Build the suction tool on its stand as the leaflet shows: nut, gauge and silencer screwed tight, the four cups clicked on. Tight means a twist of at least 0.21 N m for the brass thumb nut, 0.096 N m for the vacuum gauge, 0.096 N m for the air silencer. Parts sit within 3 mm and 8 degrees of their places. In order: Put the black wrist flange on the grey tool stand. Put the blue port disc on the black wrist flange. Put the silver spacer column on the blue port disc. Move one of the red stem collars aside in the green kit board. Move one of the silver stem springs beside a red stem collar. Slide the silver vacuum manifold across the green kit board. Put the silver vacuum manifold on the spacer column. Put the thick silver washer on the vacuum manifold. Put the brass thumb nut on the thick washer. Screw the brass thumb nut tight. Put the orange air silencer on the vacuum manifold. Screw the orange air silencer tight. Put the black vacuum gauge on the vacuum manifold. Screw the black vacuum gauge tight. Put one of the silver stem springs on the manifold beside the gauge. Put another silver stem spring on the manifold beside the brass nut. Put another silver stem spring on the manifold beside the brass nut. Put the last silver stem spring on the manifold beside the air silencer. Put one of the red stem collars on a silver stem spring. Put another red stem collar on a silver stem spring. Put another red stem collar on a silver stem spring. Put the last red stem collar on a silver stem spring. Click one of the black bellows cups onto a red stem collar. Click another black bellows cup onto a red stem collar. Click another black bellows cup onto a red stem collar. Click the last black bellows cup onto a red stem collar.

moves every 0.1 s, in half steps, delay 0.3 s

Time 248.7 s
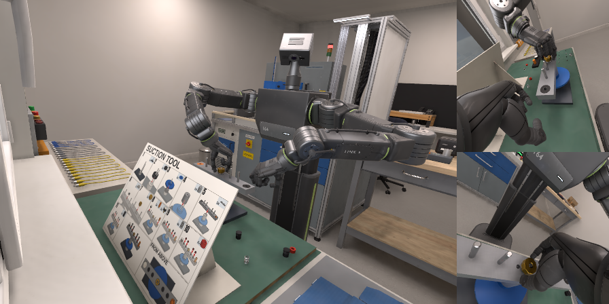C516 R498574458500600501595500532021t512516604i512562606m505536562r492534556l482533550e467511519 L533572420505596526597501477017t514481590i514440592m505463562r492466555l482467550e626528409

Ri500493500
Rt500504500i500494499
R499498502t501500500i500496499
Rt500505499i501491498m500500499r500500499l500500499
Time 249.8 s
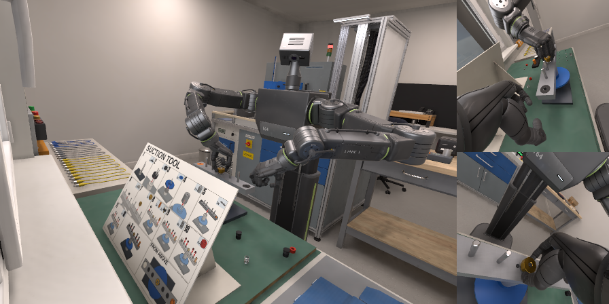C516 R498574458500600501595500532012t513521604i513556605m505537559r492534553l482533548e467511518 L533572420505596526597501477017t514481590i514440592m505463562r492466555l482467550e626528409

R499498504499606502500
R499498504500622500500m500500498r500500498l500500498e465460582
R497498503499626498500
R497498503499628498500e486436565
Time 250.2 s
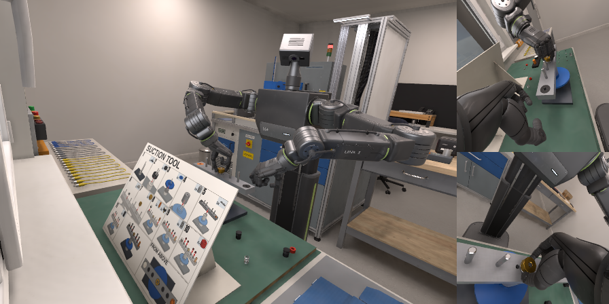C516 R498574458499600501599500516012t512521604i513556605m506537556r492534551l482533546e466510521 L533572420505596526597501477017t514481590i514440592m505463562r492466555l482467550e626528409

R499498502498626499500t503512497m500501498r499501498l500501499
R501498502496620499500
R501496504497586497500
R500496506497548497500
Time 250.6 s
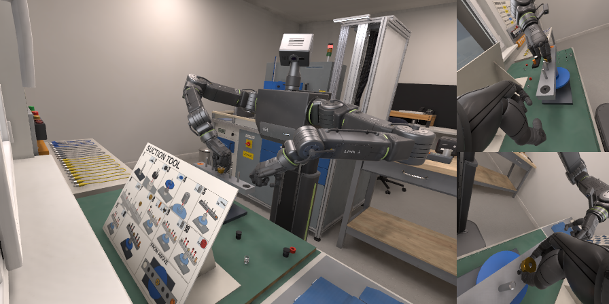C516 R498574457499600502587502450012t512522604i514556605m506537554r492534549l482533544e461502533 L533572420505596526597501477017t514481590i514440592m505463562r492466555l482467550e626528409

Rt503514496i501487496r500501499l500501499
R499498504t503509498i500491498
Rt503506499i500495499m500500501r500501500l500501500
Rt503505499r500500501l500499501
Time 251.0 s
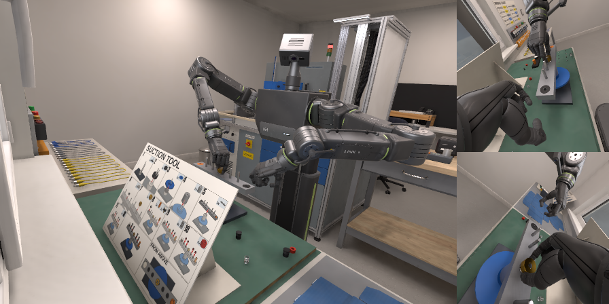C516 R498574457500600501548501413013t512520604i514555605m506538553r491535547l482534543e468484533 L533572420505596526597501477017t514481590i514440592m505463562r492466555l482467550e626528409

Rt501503499i501496499l500500501
Rt499500500i500499500m500500499r500500499l500500499
Rt499499500i500501500m500500499r500500499l500500499
Rt499499500i500501500
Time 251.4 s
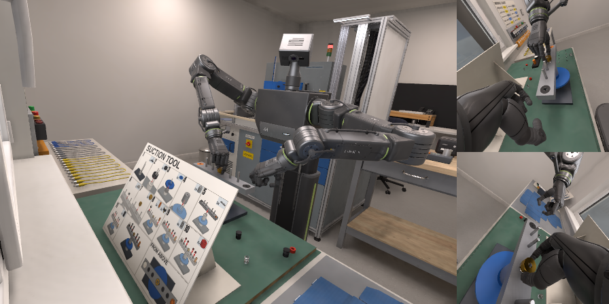C516 R498574458501600501547500411014t513520604i513556606m506538553r491536547l482535543e469483533 L533572420505596526597501477017t514481590i514440592m505463562r492466555l482467550e626528409

Rt500498500i500502500
Rt500498500i500503500
Rt500497500i500505500m500499504r500500501l501499502
Rm500500505r500499505l501499504
Rm500500505r500499504
Rm500500505l500499505
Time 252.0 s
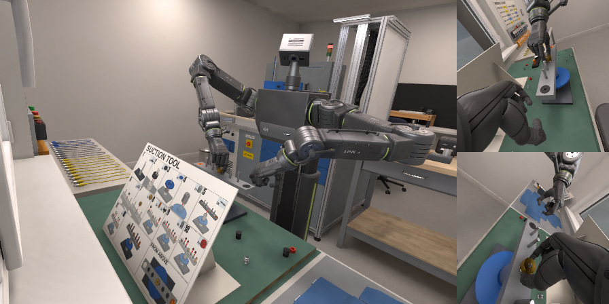C516 R498574458500600501547500412018t512517604i513559606m506538552r492535547l481535542e469483533 L533572420505596526597501477017t514481590i514440592m505463562r492466555l482467550e626528409

Rm500500505r500499504
Rl500499503
R503500503500478500500m500500502r500500504e471544515
R503500503500442500500r500500502
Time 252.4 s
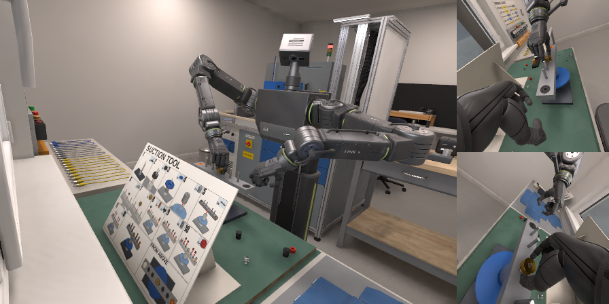C516 R498574458500600501547500412021t512516604i513563606m506537559r492534551l482533547e469483533 L533572420505596526597501477017t514481590i514440592m505463562r492466555l482467550e626528409

R501500504500406500500e437646524
R494498507500386500500
R495498505499376498500e489610464
R499496504499374498500
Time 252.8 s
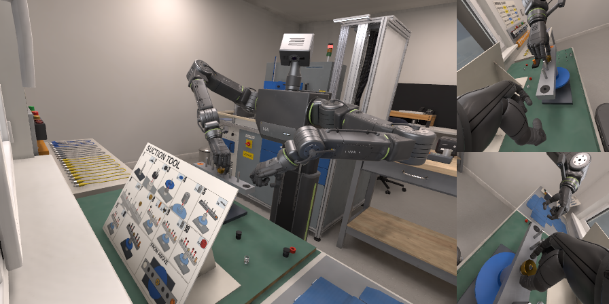C516 R499574457500600501561501421022t512515604i513563606m506537562r492534555l482533550e465488534 L533572420505596526597501477017t514481590i514440592m505463562r492466555l482467550e626528409

R504498501501374496500e531552417
R504498501501374498500e545530405
R504498501501396498500e549502414
R501498502500434500500
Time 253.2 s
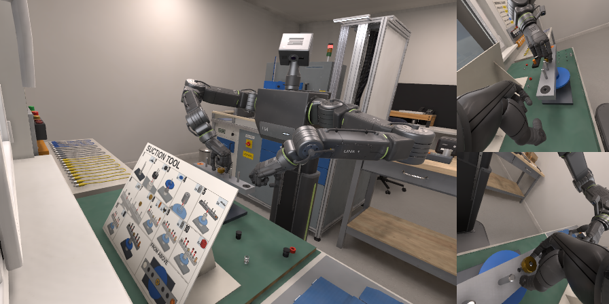C516 R497574458499600501595501469022t512515604i513563606m506537562r492534555l482533550e460508532 L532572420505596526597501477017t514481590i514440592m505463562r492466555l482467550e626528409

R501498502
hold
hold
hold
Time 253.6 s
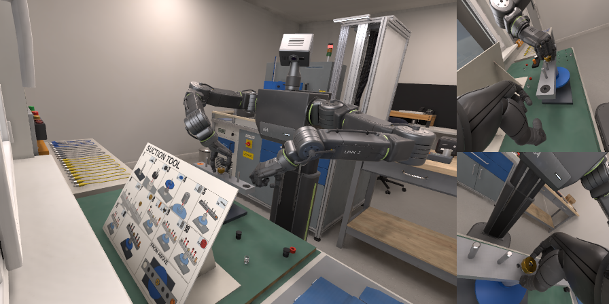C516 R498574458500600500595500531022t512515604i513563606m506537562r492534555l482533550e467511519 L533572420505596526597501477017t514481590i514440592m505463562r492466555l482467550e626528409

R501500504t501503500i500496500
R503500505500498500500t501508500i500494500
Rt500510500i500494500
R503498505500506500500t500504500i500493500
R501500504500540500500i500496499
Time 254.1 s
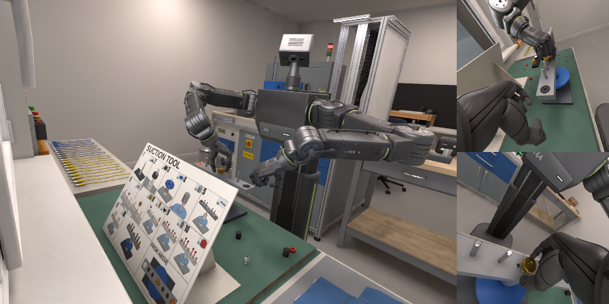C516 R498574458500600500595500532021t512516604i513562606m506537562r492534555l482533550e468510518 L533572420505596526597501477017t514481590i514440592m505463562r492466555l482467550e626528409

R501500504500578500500t501507498i501491498m500500499r500500499e469488554
R499500504500608500500t502513496i502488496m500500497r500500497l501500498
R499498504500620500500t502514496i502487496e466460580
R499498504498626499500t502515496i502486496m500500497
